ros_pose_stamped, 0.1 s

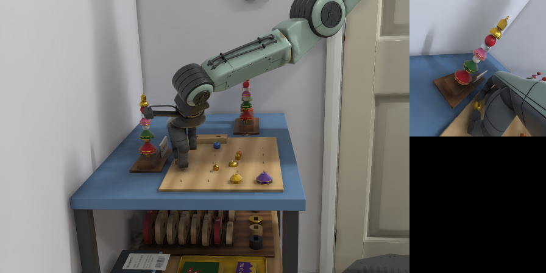R 643 301 768, 3 -6 -100, 46 -89 7, 15, tips 22 32 129, 23 80 131, 8 53 90, -13 48 80. Base. Camera 276 1308 1155, 27 -92 -29, -96 -27 -4
pose: {position: {x: 0.6433, y: 0.3014, z: 0.7681}, orientation: {x: 0.971, y: 0.235, z: 0.009, w: 0.034}}
gripper: {position: 0.0151}
thumb: {thumb_x: 0.0221, thumb_y: 0.0322, thumb_z: 0.1288}
index: {index_x: 0.0233, index_y: 0.0802, index_z: 0.1305}
middle: {middle_x: 0.0083, middle_y: 0.0527, middle_z: 0.0898}
ring: {ring_x: -0.0133, ring_y: 0.0484, ring_z: 0.0798}
base: {forward: 0.0000, left: 0.0000, turn_left: 0.000}

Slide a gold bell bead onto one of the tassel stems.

pose: {position: {x: 0.6437, y: 0.3017, z: 0.7668}, orientation: {x: 0.971, y: 0.235, z: 0.009, w: 0.034}}
gripper: {position: 0.0150}
thumb: {thumb_x: 0.0221, thumb_y: 0.0332, thumb_z: 0.1287}
index: {index_x: 0.0233, index_y: 0.0792, index_z: 0.1306}
middle: {middle_x: 0.0083, middle_y: 0.0527, middle_z: 0.0895}
ring: {ring_x: -0.0133, ring_y: 0.0487, ring_z: 0.0797}
base: {forward: 0.0001, left: 0.0000, turn_left: 0.000}
